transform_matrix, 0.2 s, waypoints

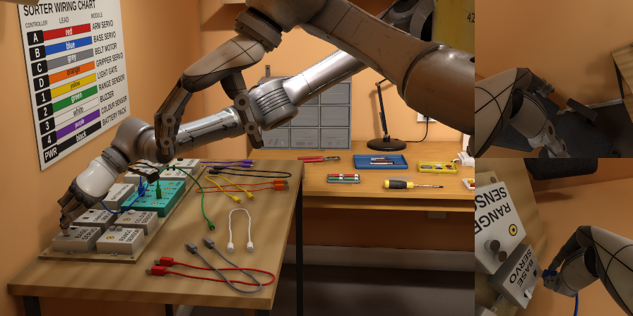R 888 -231 75, 66 -26 -70, 38 93 1, 3, tips 16 36 134, 17 62 136, 7 49 68, -11 46 60. L 638 219 338, 0 0 -100, -100 0 0, 104, tips 9 10 133, 25 -112 135, 6 -113 135, -11 -113 131. Base. Camera 757 989 545, -19 -94 -28, -98 21 -4
right matrix: -0.651 0.376 0.660 0.888 0.269 0.927 -0.262 -0.231 -0.710 0.007 -0.704 0.075; gripper: 0.003; thumb: 0.016 0.036 0.134; index: 0.017 0.062 0.136; middle: 0.007 0.049 0.068; ring: -0.011 0.046 0.060
left matrix: 0.000 -1.000 -0.002 0.638 -1.000 0.000 0.000 0.219 0.000 0.002 -1.000 0.338; gripper: 0.104; thumb: 0.009 0.010 0.133; index: 0.025 -0.112 0.135; middle: 0.006 -0.113 0.135; ring: -0.011 -0.113 0.131
base: 0.000 0.000 0.000

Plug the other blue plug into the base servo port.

right matrix: -0.651 0.376 0.660 0.888 0.266 0.927 -0.266 -0.231 -0.711 0.002 -0.703 0.071; gripper: 0.000; thumb: 0.017 0.057 0.127; index: 0.021 0.039 0.126
left matrix: 0.000 -1.000 -0.001 0.638 -1.000 0.000 0.000 0.219 0.000 0.001 -1.000 0.338
